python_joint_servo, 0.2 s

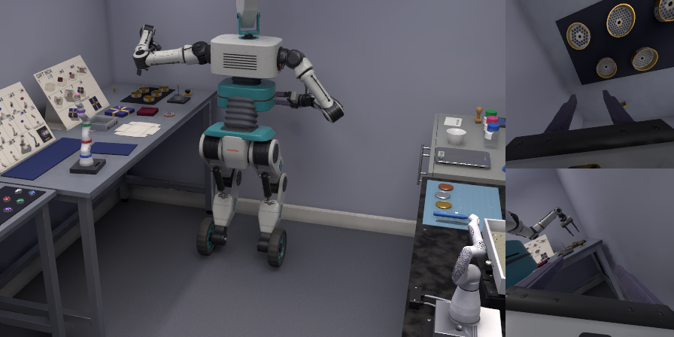R joints -18 43 -15 119 -59 51 -58, 303 -56 31, 17 98 -7, 81 -18 -56, 128. L joints 128 106 -109 91 66 -92 66, 327 714 116, 20 30 -93, -98 14 -17, 64. Torso joints 267. Base. Camera -2935 -950 1041, 88 27 -39, 30 -96 0
right.servo_j([-0.319, 0.746, -0.256, 2.081, -1.027, 0.883, -1.005])
right.gripper.move(0.128)
left.servo_j([2.235, 1.843, -1.896, 1.584, 1.158, -1.602, 1.153])
left.gripper.move(0.064)
torso.move(0.267)
base.move(0.000, 0.000, 0.000)

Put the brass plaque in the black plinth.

right.servo_j([-0.319, 0.745, -0.256, 2.080, -1.027, 0.884, -1.006])
left.servo_j([2.262, 1.803, -1.965, 1.473, 1.096, -1.610, 1.231])
